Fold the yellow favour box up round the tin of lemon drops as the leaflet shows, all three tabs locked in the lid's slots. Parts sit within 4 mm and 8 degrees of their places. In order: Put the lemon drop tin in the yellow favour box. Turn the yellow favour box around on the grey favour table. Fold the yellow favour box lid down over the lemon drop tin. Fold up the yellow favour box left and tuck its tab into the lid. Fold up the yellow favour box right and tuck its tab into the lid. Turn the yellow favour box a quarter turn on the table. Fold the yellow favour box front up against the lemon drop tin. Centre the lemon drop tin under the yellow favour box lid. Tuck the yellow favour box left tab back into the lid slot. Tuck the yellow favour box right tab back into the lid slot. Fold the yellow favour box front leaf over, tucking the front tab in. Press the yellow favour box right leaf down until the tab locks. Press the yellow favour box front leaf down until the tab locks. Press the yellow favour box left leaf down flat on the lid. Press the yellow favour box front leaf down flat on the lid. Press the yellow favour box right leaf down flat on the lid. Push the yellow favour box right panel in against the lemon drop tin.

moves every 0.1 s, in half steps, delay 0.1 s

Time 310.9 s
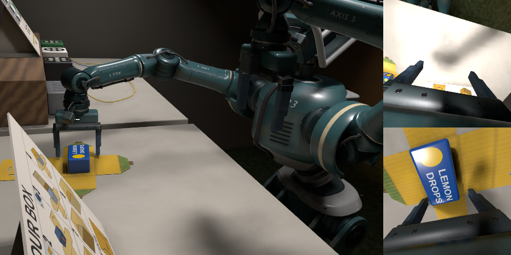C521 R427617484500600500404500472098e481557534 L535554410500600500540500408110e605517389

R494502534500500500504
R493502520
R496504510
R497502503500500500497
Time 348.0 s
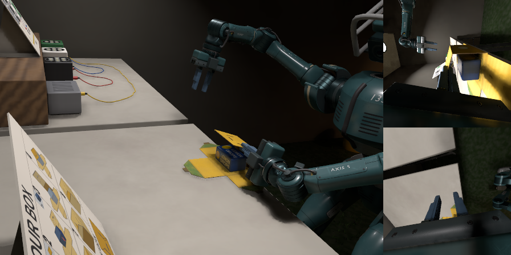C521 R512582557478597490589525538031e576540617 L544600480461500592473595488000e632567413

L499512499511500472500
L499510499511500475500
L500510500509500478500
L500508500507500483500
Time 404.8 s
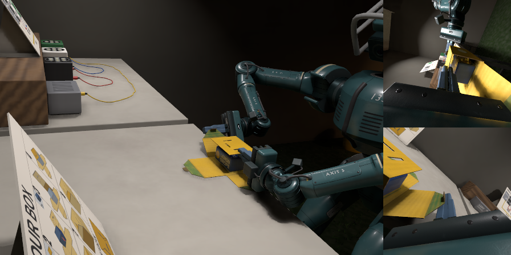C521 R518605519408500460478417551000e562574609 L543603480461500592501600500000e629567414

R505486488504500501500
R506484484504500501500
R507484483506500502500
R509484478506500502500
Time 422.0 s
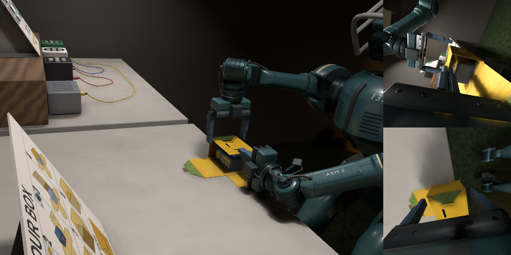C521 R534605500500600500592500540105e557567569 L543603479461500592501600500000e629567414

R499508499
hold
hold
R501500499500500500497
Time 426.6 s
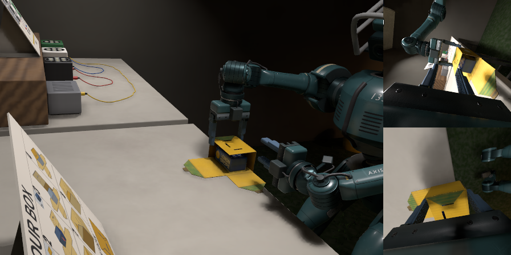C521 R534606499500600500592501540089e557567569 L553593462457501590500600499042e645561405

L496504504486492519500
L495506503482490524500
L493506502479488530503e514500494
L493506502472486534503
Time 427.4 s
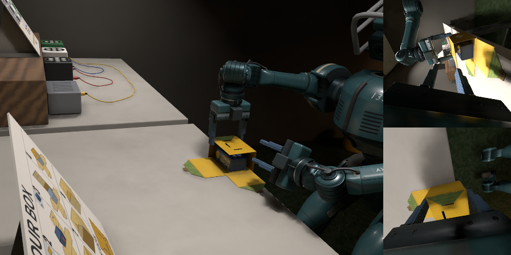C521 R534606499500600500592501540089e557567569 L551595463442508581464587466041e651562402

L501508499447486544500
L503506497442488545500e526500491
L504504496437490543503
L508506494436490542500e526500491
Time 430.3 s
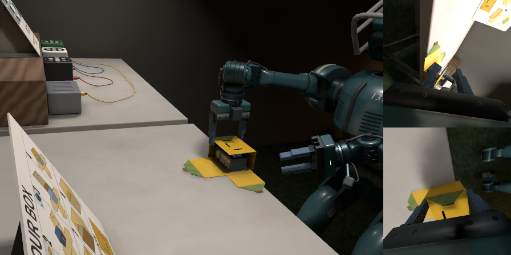C521 R534606499499600500592501540089e557567569 L567601459405530506470408473040e665570398

L496526520478476518500
L494530519480474517500
L490532518481474515500
L490532518481476512500
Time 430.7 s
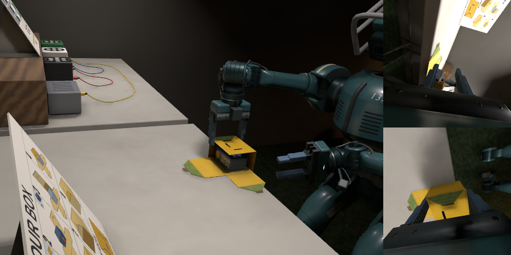C521 R534606499499600500592501540089e557567569 L566607464402515483488402485040e643582406

L490532515482476511500
L491530513484478509500e438538552
L491528510488482508500
L492522509492486506500
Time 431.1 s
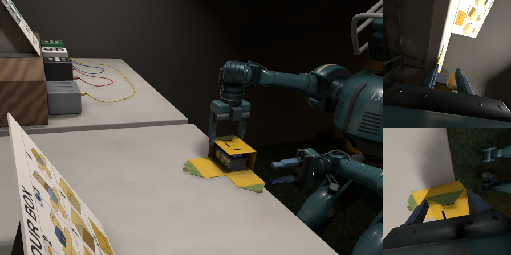C521 R534606499499600500592501540089e557567569 L564613467405505468496400495040e632589413

L495516506495490503500
L496508507496494502500
hold
L499502501
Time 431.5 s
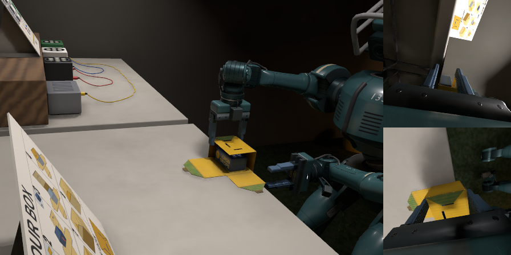C521 R534606499499600500592501540089e557567569 L563617468408500461500400499040e627594419

hold
hold
L499500499
L496500499
L490498496
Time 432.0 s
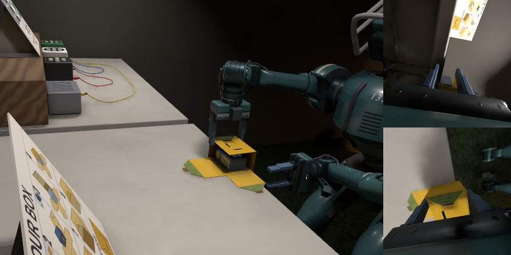C521 R534606499499600500592501540089e557567569 L562617468408500461500400499040e627594419

L486498495
L481496494
L481494494
L487488497496500499500
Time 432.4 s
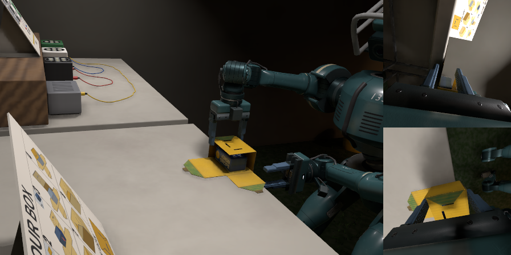C521 R534606499499600500592501540089e557567569 L559616467408500461500400499040e627593419

L493482499490500496500
L496480504480500493500e486472504
L496482507471500488500
L493482507465500485500
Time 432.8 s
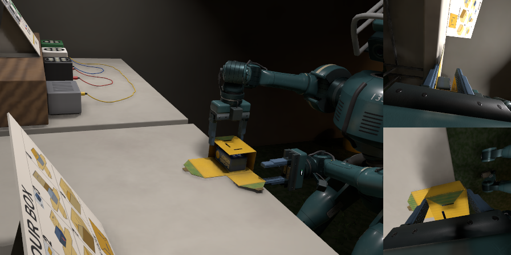C521 R534606499499600500592501540089e557567569 L557613468408500461496401510040e625590419

L492484506464500484500
L491486508465500485500
L488486508465500485497
L483484504465500485500e484464515
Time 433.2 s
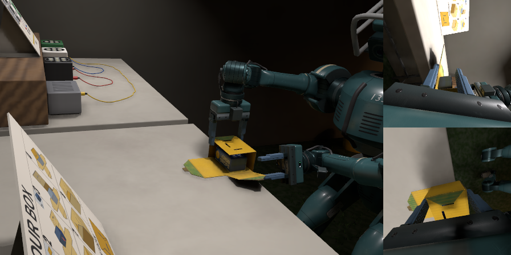C521 R534606499499600500592501540089e557567569 L556610469408500461485407534040e622584421

L480484498465500485497
L480482493471500488496
L479482487478500491500
L482484481487500494497
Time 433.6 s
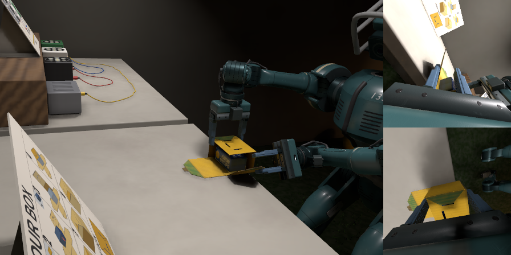C521 R534606499499600500592501539089e557567570 L552607469408500461477419554033e620577423

L484486475
R503500500501498499496 L487486472497498500497
R500500500500498500508 L491486474497500500500
R500500500 L497484473497500500497
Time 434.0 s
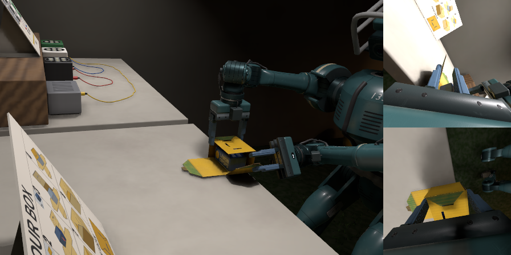C521 R534606499500600500592500539089e557567569 L549604464408500460475423558028e622573421

L500482473
L504484474500500500497
L506486476e522482482
L506494481500500500497
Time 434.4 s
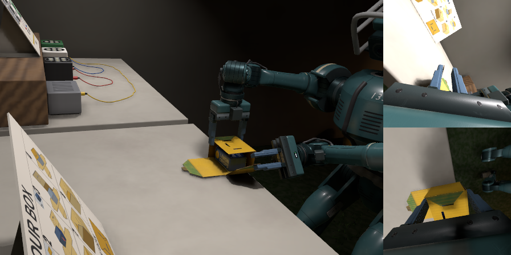C521 R534606499499600500592501540089e557567569 L549600458408500461475423559022e627569416

L504502490
R500500500500500500500 L502506494500500500497
L503508497
L501506499500500500497
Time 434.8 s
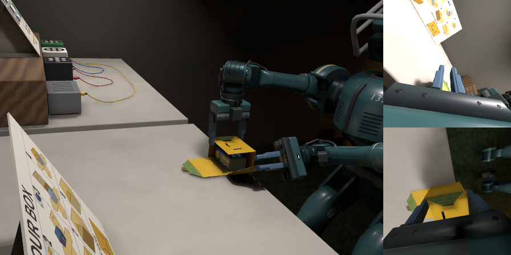C521 R534606499500600500592500540089e557568569 L550601456408500461475423559016e628569415

L500504497
L500504497500500500497
hold
L500502500500500500497
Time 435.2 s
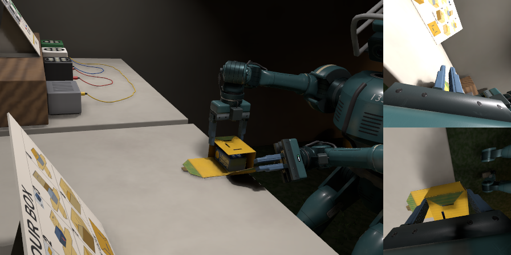C521 R534606499500600500592500540089e557568569 L550602456408500461475423559010e628569415

hold
L500500500500500500497
hold
hold
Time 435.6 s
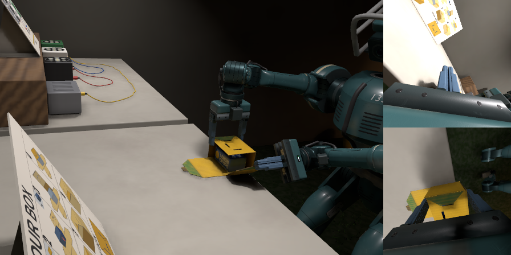C521 R534606500500600500592500540089e557568569 L550602456408500461475423559001e628570415

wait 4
L501500501497498497500
L501498501493498496500
L500496503487500494500
L499494504480500490500
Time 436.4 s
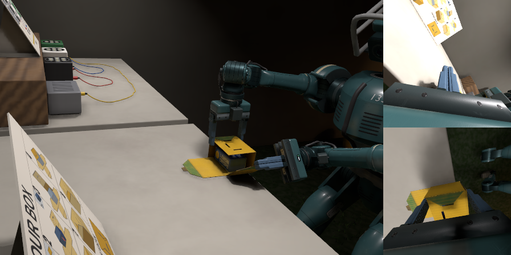C521 R534606499500600500592500540089e557568569 L550602456408500461474425561000e628569415

L499494507472500486500
L499496510468500485500e485472516
L499496510466500484500
L499498510466500484500
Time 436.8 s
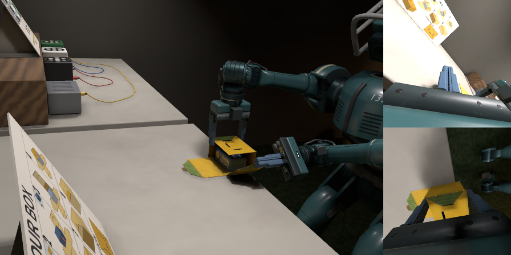C521 R534606499500600500592500540089e557567569 L550600457408499461469440574000e626565417

L501502508465500482500
L501502508465500482500
L501502508465500482500
L498502509466500484500e489470522
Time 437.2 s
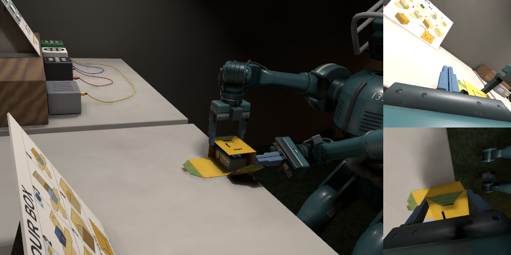C521 R534606500499600500592501540089e557567569 L550600458408499460463464586000e624560421

L499502507466500484500
L499502507465500482500
L499502504465500482500e496486510
L499502504465500482500e500498500
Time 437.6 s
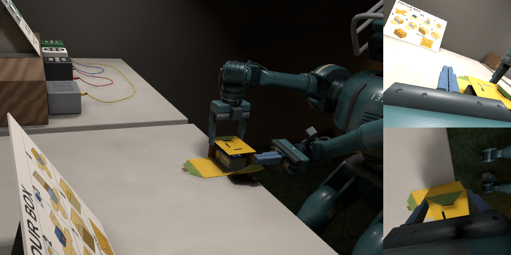C521 R534606500499600500592500540089e557567569 L550600459408499460461491592000e621555425

L501504501466500484500e501506496
L501504501466500484500e501506496
L501506501466500484500
L500508503466500484500e495500506
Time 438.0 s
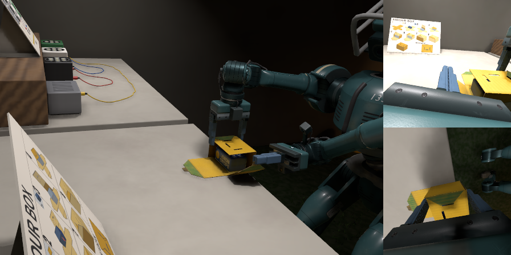C521 R534606500499600500592500540089e557567569 L549600460408499461461519590000e621555425

L500510503465500482500e496508502
L500512503465498482500e497514497
L500512500466500484500e499514499
L500512500466500484500e500514497
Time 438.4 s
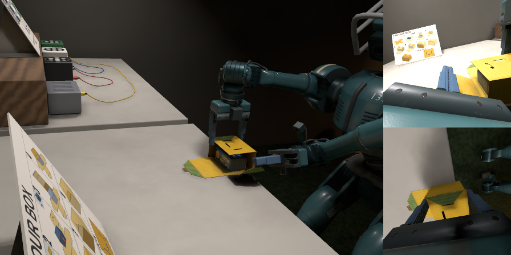C521 R534606500499600500592501540089e557567569 L550602460408499461465546582000e620556426

L500512500466500484500e498514496
L500512500465498485500e498516496
L501512499465498485500e500514494
L501514496466500484500e502516494
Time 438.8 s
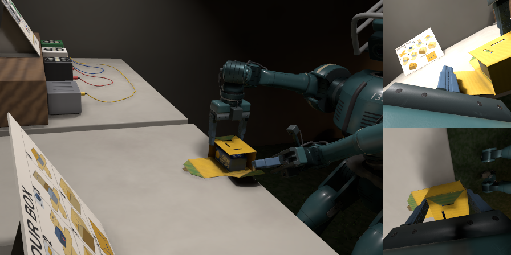C521 R534606500499600500592501540089e557568569 L550605460408499461472571565000e620560425

L501510496471500485500e504514490
L501510496475500489500e504518490
L501508499483498493500e502518491
L501504499490498496514
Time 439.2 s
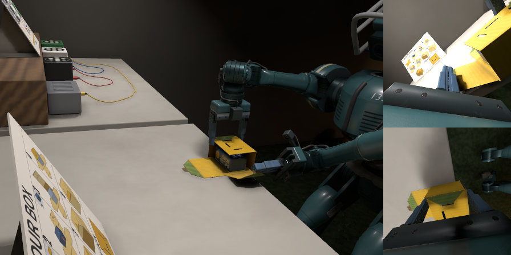C521 R534606499499600500592501540089e557567570 L550607459408500461479585549000e621563423

L500500500497500497508
L500500500499500499500
L500500500
hold
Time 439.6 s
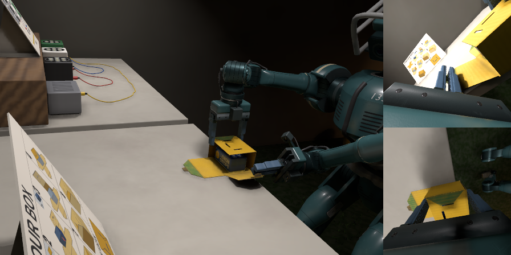C521 R534606499499600500592501540089e557567569 L550607459408500461480587546006e621564423

hold
hold
L500498500503500500500
L500494500504500501500
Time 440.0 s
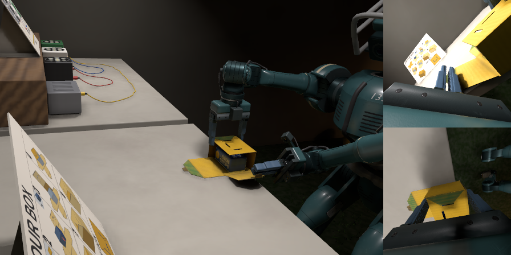C521 R534606499499600500592501540089e557567569 L550607459408500461480587546006e621564423

L500488497507500504500
L498484496512500505504
L498480493517500507504
L499478489525500511497
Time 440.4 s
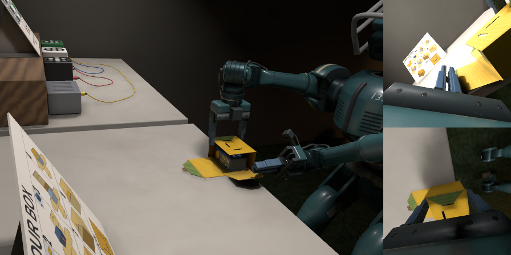C521 R534606499499600500592501540089e557567569 L550605459408500461479584551007e622563422

L500484482529500512497
L501490477531500514500
L503494476531500514497
L503496476531500514500
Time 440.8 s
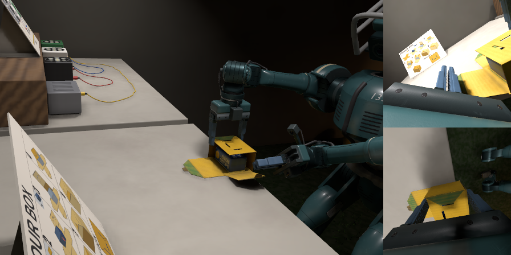C521 R534606499499600500592501540089e557567569 L550602455408500461472570566005e626564417

L504500474533500514500
L506504476535500515500
L504510477535500515500
L503514481532500515500
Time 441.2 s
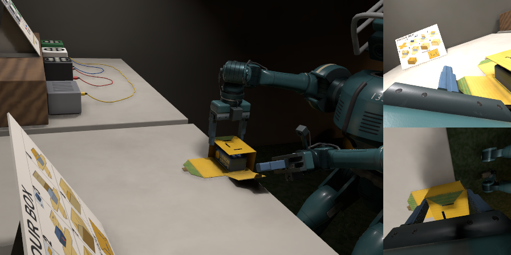C521 R534606499499600500592501540089e557567569 L551601450408500461466549580000e632568412

L500514484528500514500
L499514489523500510500
L501512493516500506500
L503508497509500502500
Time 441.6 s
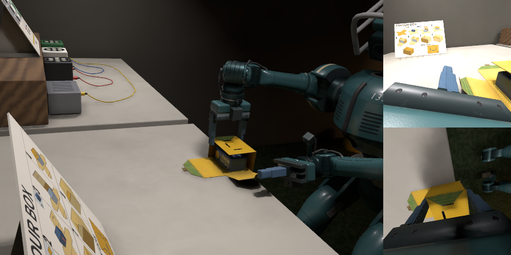C521 R534606499499600500592501540089e557567569 L551605447408500461462527589000e636574409

L501504499504500501500
L500502500501500501500
hold
L500500500
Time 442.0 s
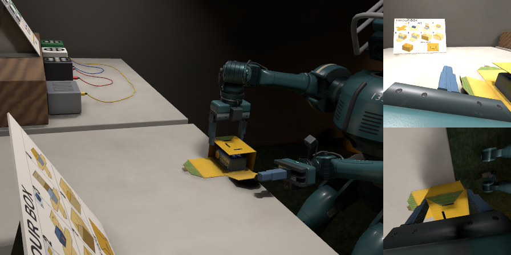C521 R534606499499600500592501540089e557567569 L551605447408500461462524589000e636575409

hold
L500498500503500503500
L499498499507500504500
L499498499516500506500
L496500499523500510500
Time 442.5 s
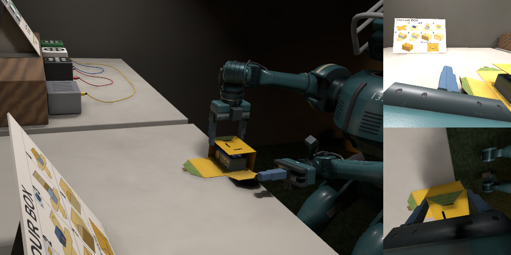C521 R534606499499600500592501540089e557567569 L551605447408500461461521590000e636576409

L496500502529500512500
L495498503533500514500
L495498503535500515500
L496498502535500515500
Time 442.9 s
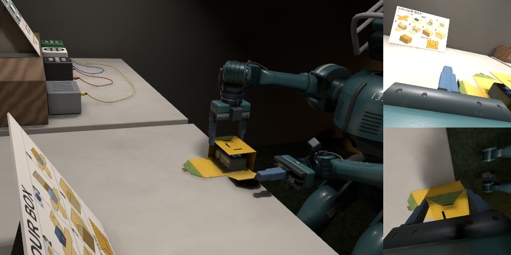C521 R534606499499600500592501540089e557567569 L550605447408500461461500592000e637579408

L496498502535500515500e503514500
L495498503535500515500
L493500505535500515500
L496500504535500515500
